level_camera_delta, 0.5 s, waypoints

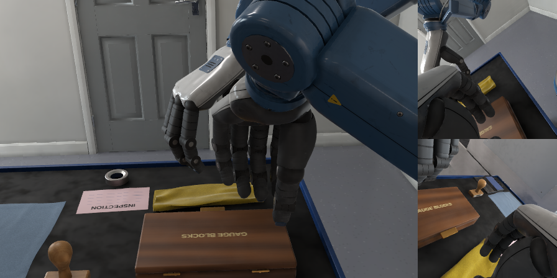R -6 373 708, -1 100 -7, -88 -4 -48, 36, tips 21 38 177, 29 95 178, 6 95 178, -18 96 173, -39 99 155. L 81 322 494, 0 100 -1, 6 -1 -100, 36, tips 21 -38 176, 30 -95 178, 6 -95 178, -18 -96 173, -39 -99 155. Camera 453, -1 43 90, 100 2 0

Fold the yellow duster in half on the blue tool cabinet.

R559519498500546498501t500500500i500500500m500500500l500500500 L500500500500500500501t500501500i500500500m500500500r500500500l500500500
